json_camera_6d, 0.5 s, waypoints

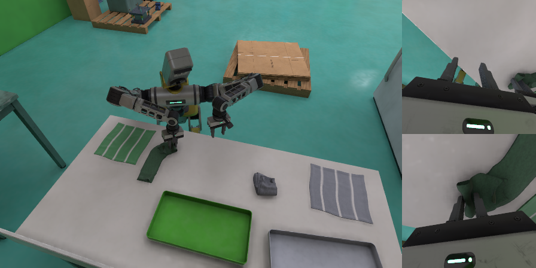R -162 67 1302, -9 71 70, -90 23 -36, 23. L 91 -2 1235, 0 68 74, -93 27 -24, 50. Base. Camera 1822, 0 -68 -74
{"right": {"position": [-0.162, 0.067, 1.302], "rotation": [0.417, 0.667, -0.617, -0.904, 0.234, -0.358], "gripper": 0.023}, "left": {"position": [0.091, -0.002, 1.235], "rotation": [0.361, 0.686, -0.632, -0.933, 0.268, -0.241], "gripper": 0.050}, "base": [0.000, 0.000, 0.000]}

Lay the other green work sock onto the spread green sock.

{"right": {"position": [-0.181, 0.076, 1.300], "rotation": [0.409, 0.673, -0.617, -0.908, 0.233, -0.349], "gripper": 0.006}, "left": {"position": [0.091, -0.001, 1.235], "rotation": [0.361, 0.687, -0.631, -0.933, 0.269, -0.241], "gripper": 0.050}, "base": [0.000, 0.000, 0.000]}
